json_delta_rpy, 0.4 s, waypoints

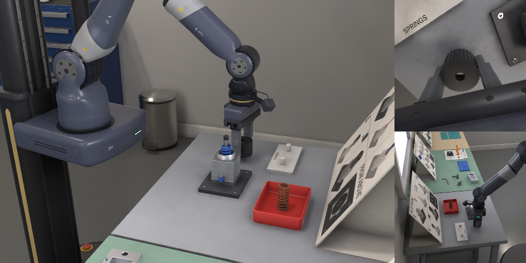R 515 90 886, 1 0 -100, -3 -100 0, 50. Base. Camera 1002 -923 1423, -48 78 -40, 86 52 -2

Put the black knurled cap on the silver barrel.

{"arm": {"position": {"x": 1.4, "y": -14.1, "z": 88.3}, "rotation": {"roll": 0.0, "pitch": 0.2, "yaw": -5.9}, "grip": 0.37}, "base": {"forward": 1.1, "left": -0.1, "turn_left": 0.0}}
